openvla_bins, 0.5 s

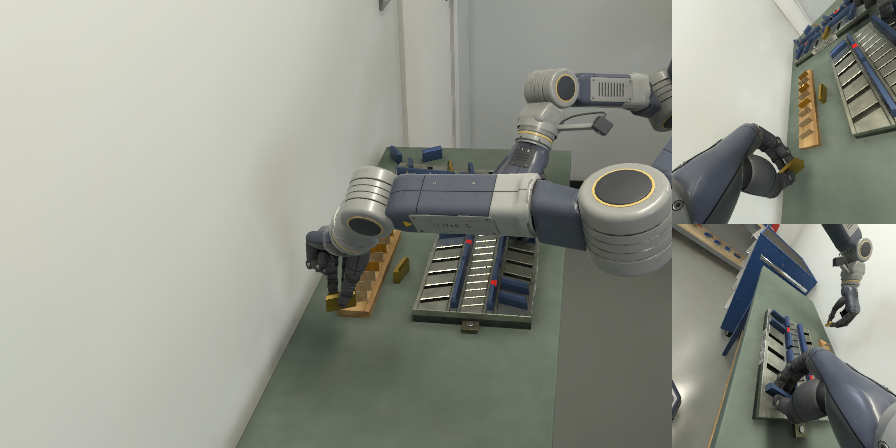R 303 11 1524, 2 92 40, -58 34 -74, 5, tips 15 36 124, 24 56 125, 6 57 125, -10 43 56, -22 42 51. L 8 97 1322, -12 87 48, 22 50 -84, 5, tips 15 -37 125, 24 -57 126, 6 -56 126, -10 -41 58, -21 -41 53. Base. Camera 759, -8 -89 -45

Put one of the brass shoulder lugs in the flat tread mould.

128 128 128 128 128 128 0 127 128 128 128 128 128 128 128 128 128 128 128 128 128 128 129 128 128 128 128 128 0 128 128 128 128 128 128 128 128 128 127 126 126 128 127 127 128 128 128
